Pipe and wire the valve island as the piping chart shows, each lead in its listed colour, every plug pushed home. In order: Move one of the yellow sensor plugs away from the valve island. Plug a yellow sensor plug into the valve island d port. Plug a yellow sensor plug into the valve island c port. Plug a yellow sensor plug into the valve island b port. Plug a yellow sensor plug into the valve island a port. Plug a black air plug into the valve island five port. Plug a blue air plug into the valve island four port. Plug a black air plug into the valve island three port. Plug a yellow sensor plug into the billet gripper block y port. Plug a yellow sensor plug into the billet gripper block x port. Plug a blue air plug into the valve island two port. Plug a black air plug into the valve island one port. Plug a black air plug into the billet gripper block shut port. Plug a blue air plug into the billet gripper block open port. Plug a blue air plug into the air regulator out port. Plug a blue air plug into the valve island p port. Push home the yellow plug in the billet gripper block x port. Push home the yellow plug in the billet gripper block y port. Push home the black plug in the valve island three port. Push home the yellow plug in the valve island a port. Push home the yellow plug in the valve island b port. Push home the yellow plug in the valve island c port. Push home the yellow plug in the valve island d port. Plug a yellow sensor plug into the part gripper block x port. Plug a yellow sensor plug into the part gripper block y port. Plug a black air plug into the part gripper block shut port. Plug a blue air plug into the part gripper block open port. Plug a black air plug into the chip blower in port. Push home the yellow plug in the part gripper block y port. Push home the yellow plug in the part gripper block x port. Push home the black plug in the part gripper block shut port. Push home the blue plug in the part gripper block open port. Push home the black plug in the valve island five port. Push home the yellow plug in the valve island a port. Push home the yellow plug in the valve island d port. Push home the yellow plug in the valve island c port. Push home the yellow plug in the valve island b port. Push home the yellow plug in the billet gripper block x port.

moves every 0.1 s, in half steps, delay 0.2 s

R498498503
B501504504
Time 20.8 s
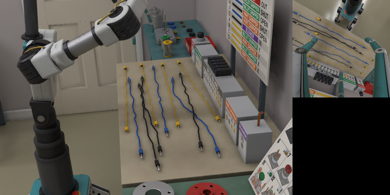C527 R479644677496600503496497600175t500404700i583548700m417548700e473604596

B502514514
R498500506 B504528527
B506542539
B508553550
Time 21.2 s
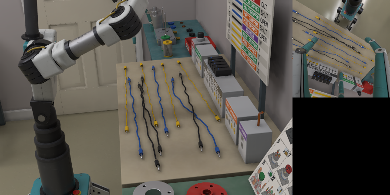C527 R479644681495600504494496600175t500404700i583548700m417548700e474604600

B508560558
B508564561
B508563561
B508559558
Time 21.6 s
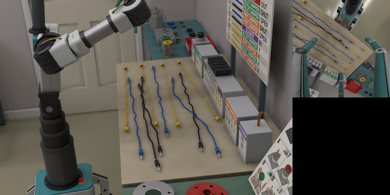C527 R475644722495600502479497598175t500404700i583548700m417548700e482603637

B507551552
B506542543
B505530531
R501496488 B503516516
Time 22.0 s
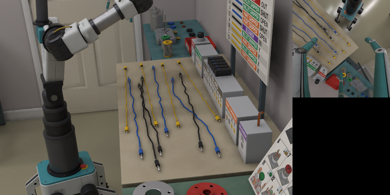C527 R464644762495600501464498593175t500404700i583548700m417548700e486604679

hold
hold
hold
hold
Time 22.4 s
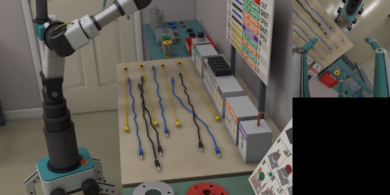C527 R461644771495600501460497591175t500404700i583548700m417548700e486604692

hold
hold
hold
hold
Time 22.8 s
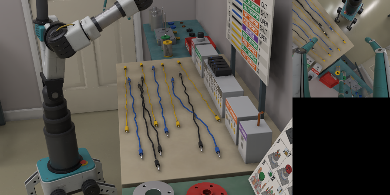C527 R461644770495600501460497591175t500404700i583548700m417548700e486604693

hold
hold
hold
hold
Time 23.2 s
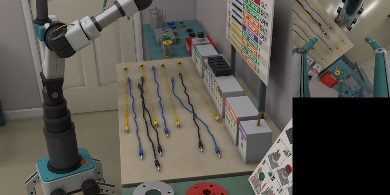C527 R461644771495600501460497592175t500404700i583548700m417548700e485604693

hold
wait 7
R501498498
R508498496503498499500
R517498489503496499500
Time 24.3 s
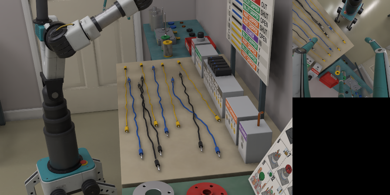C527 R461644770495600501460497592175t500404700i583548700m417548700e485604693

R524498485506494499500
R533500479507492497500e512506457
R542500473508490496500e514508447
R549500466508488496500e513508437
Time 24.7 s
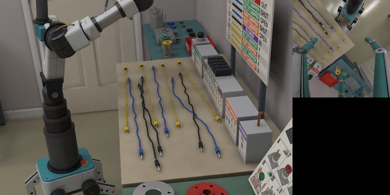C527 R464644769495600503458495591175t500404700i583548700m417548700e487605690

R556500460511488495500e515514431
R564502454511486495500e515518416
R569504447512484493500e513520412
R573506438511484491500e508520405
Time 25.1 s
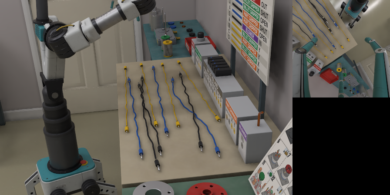C527 R473644764497600508452492587175t500404700i583548700m417548700e489606680

R576508430512482489500e505526395
R578510422512482486500e500528389
R578512412512480486500e492530382
R578514405511478483500e485532379
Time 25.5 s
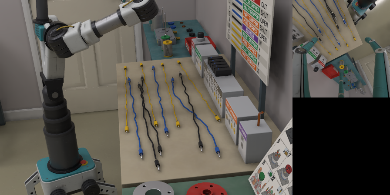C527 R486646754500599515443488582175t500404700i583548700m417548700e491609664

R575516399509478482500e477538372
R573520390507478478500e470546369
R570524385506478477500e460546370
R564526379504478476500e450548370
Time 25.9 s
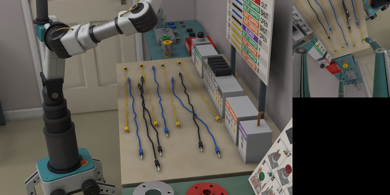C527 R501648739507597522432488573175t500404700i583548700m417548700e489614643

R557528375502478475500e438548370
R549530369499478473500e429552373
R541534364497478472500e416552377
R532536362493478471500
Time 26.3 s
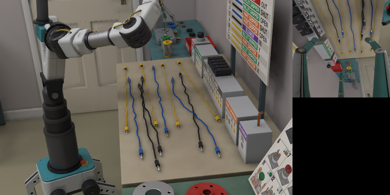C527 R514653719517595527422496562175t500404700i583548700m417548700e481622620

R524538364490478472500
R515538366487480472500
R505538366486480474500
R499540369485480473500
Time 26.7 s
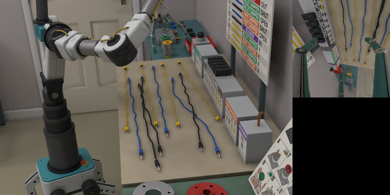C527 R522659695529591528415511551175t500404700i583548700m417548700e466631600

R489540372482480473500
R483540378481482475500
R477538383480484477500e374544447
R470536391477484480500e377546457
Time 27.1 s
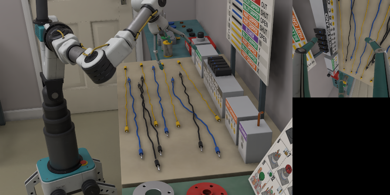C527 R524666671540588525413529538175t500404700i583548700m417548700e446640585

R465534397476484482500e378540466
R461532407476486482500e380536475
R460532413477488484500
R459530422477488484500
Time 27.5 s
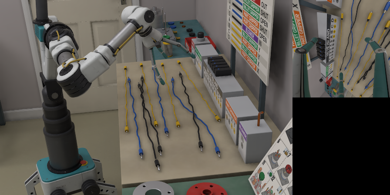C527 R521672651550585518414545525175t500404700i583548700m417548700e424647577

R459526429477488487500
R459524436478490490500
R460520444481492492500
R463518454483492493500
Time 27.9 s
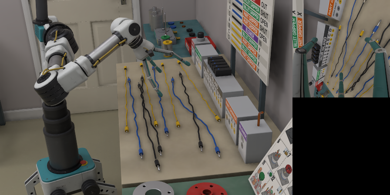C527 R514678636557582511418556511175t500404700i583548700m417548700e405652574

R466516461483492493500
R469512467484494494500
R475510473488496497500
R478506478489496498500
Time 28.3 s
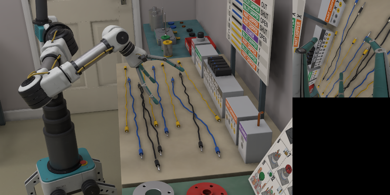C527 R509681626560580505420560500175t500404700i583548700m417548700e391655575

R484504484
R488502492496498499500
hold
hold
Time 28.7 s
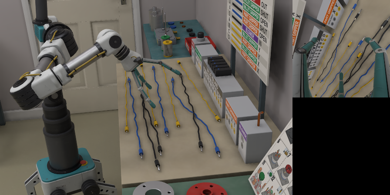C527 R505683622562579501421562494175t500404700i583548700m417548700e384656576

hold
R499496502
hold
R498496503
R497494505
hold
R498494503
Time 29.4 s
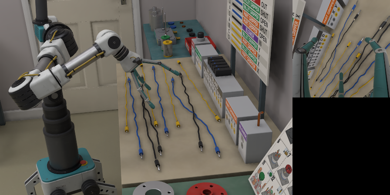C527 R504683621562579501421562494175t500404700i583548700m417548700e383656576

hold
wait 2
R503500502t500503501i497498501m503498501
R511502502t500510503i488493504m512493504
R521506504t500504500i496498500m504498500e519506496
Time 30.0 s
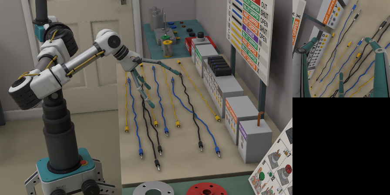C527 R504683621562579501421562494175t500404700i583548700m417548700e383656576

R533510505t500504499i497498499m503498499
R542514506t500506498i496498497m504498497
R549518506498500499500t500510499i493496499m507496499
R553518507t500511499i491495499m509495499
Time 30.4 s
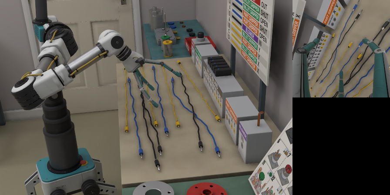C527 R508684622562579501421562494165t500410700i577544701m423544701e387656576

R554518505t500511500i490494500m510494500
R554518505t500512500i490494500m510494500
R554518505t500513500i489494500m511494500e547496498
R554518505t500512500i490494500m510494500e544500498
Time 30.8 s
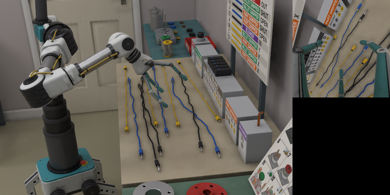C527 R517688623562579501422562493139t500424699i566538699m434538699e395654574

R554518505t500512500i490494500m510494500
R556518506t500513500i489494500m511494500
R556516506t500512500i489494500m511494500
R553518507t500512500i489494500m510494500
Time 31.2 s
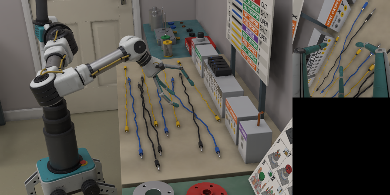C527 R527692623562579501422562493108t500440699i553530699m447530699e404653574

R554518505t500512492i490494496m510494496
R554518505t500512483i490494486m510494486
R554518505t500512473i490494477m510494478
R552520506t500512476i490494473m510494473
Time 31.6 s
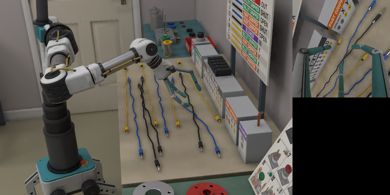C527 R537695624562579501422562493077t500457698i539523699m460523699e413650575

R550522505t500511486i491495482m509495482
R543532505t500509495i491495491m509495490
R534544503t500503497i496498496m504498496
R522554503t500511494i488493493m513493493
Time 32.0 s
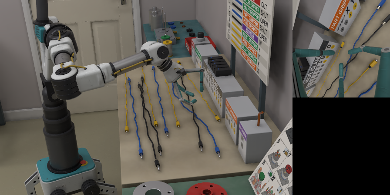C527 R547699625562579501422562493043t500473668i524514669m475514670e422648576

R512556503499500497500t500501500i499499500m501499500
R503550502t500506498i494496498m506496498
R499534502t500496504i504502504m496502504
R498518503
